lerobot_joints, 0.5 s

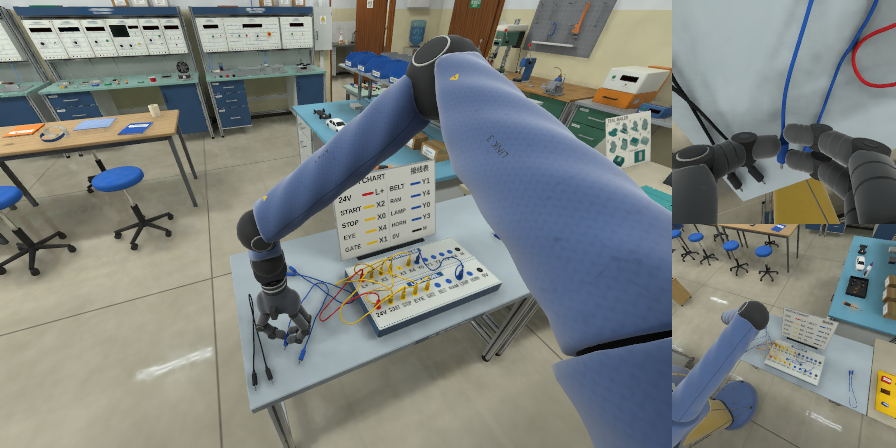R joints 106 -1 -127 109 -52 15 -68, 546 116 40, -17 -8 -98, -8 -99 10, 3, tips 0 -15 159, 15 9 160, -15 13 161. Torso joints 724. Base. Head -2 38. Camera 144 -4 752, 78 -3 -62, -3 -100 0
{"j1.pos": 106.2, "j2.pos": -1.4, "j3.pos": -126.7, "j4.pos": 109.0, "j5.pos": -52.1, "j6.pos": 14.8, "j7.pos": -68.4, "grip.pos": 2, "thumb_x.pos": 0.0, "thumb_y.pos": -14.8, "thumb_z.pos": 158.9, "index_x.pos": 15.2, "index_y.pos": 8.6, "index_z.pos": 159.9, "middle_x.pos": -15.2, "middle_y.pos": 12.6, "middle_z.pos": 160.6, "t1.pos": 723.9, "forward.pos": 0.0, "left.pos": 0.0, "turn_left.pos": 0.0, "pan.pos": -1.9, "tilt.pos": 38.1}

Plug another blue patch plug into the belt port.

{"j1.pos": 110.8, "j2.pos": 2.2, "j3.pos": -120.0, "j4.pos": 116.0, "j5.pos": -57.1, "j6.pos": 12.1, "j7.pos": -36.6, "grip.pos": 0, "thumb_x.pos": 0.0, "thumb_y.pos": 0.2, "thumb_z.pos": 149.9, "index_x.pos": 15.2, "index_y.pos": -2.4, "index_z.pos": 153.9, "middle_x.pos": -15.2, "middle_y.pos": -0.4, "middle_z.pos": 153.6, "t1.pos": 724.2, "forward.pos": 0.0, "left.pos": 0.0, "turn_left.pos": 0.0, "pan.pos": -2.0, "tilt.pos": 38.1}
